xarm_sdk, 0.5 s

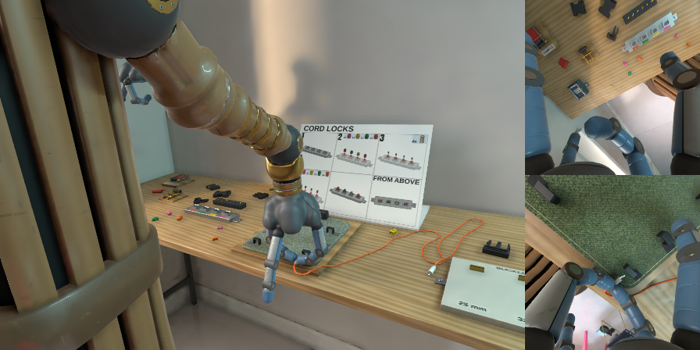R 317 -239 18, 12 -3 -99, -24 -97 0, 1, tips 0 -10 162, 125 0 173, 0 10 162, -125 0 173. L 577 341 344, 0 0 -100, 0 -100 0, 195, tips 0 110 179, 144 0 159, 0 -110 179, 26 0 114. Base. Camera -325 -431 419, 89 36 -27, 36 -93 -8
right.set_servo_cartesian([317.1, -238.7, 18.4, 179.9, -6.9, -14.1])
right.set_gripper_position(3)
right.move_thumb(0.0, -9.9, 162.2)
right.move_index(124.6, -0.1, 172.6)
right.move_middle(0.1, 10.4, 162.1)
right.move_ring(-124.6, -0.2, 172.6)
left.set_servo_cartesian([577.4, 341.3, 343.7, 179.9, 0.1, 0.0])
left.set_gripper_position(850)
left.move_thumb(0.0, 110.0, 178.8)
left.move_index(144.4, 0.0, 159.1)
left.move_middle(0.0, -109.9, 178.8)
left.move_ring(26.0, 0.0, 113.9)
base.move(0.0, 0.0, 0.0)

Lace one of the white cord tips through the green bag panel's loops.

right.set_servo_cartesian([323.6, -241.8, 16.4, 179.9, -5.8, -14.0])
right.set_gripper_position(1)
right.move_thumb(0.0, -8.7, 161.5)
right.move_index(127.7, -0.1, 170.5)
right.move_middle(0.1, 7.4, 160.0)
right.move_ring(-127.6, -0.2, 170.6)
left.move_thumb(0.0, 109.8, 178.8)
left.move_index(146.4, 0.0, 157.6)
left.move_ring(26.1, 0.0, 113.6)
base.move(0.0, 0.1, 0.0)
